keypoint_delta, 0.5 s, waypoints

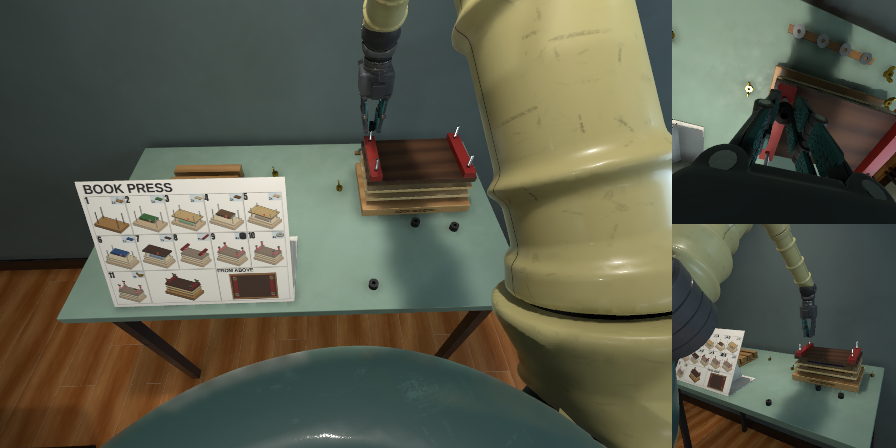R 97 515 757, 0 100 0, 100 0 6, 20. Head -14 52. Camera 723, 0 78 62, 100 0 0

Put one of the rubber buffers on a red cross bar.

R501503502519500501479500499
